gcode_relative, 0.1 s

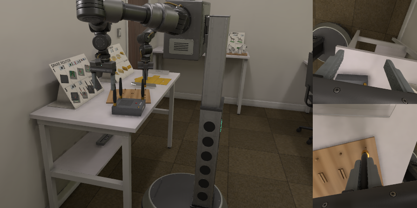R 404 -374 101, 1 0 -100, -94 -33 -1, 11. L 370 349 237, 0 1 -100, 100 0 0, 80. Base. Camera -197 1455 596, 25 -91 -34, -96 -28 2

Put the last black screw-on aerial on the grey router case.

T1 G91 G1 X3.2 Y25.1 Z4.1 A0.1 B0.2 C-0.5 S0.0
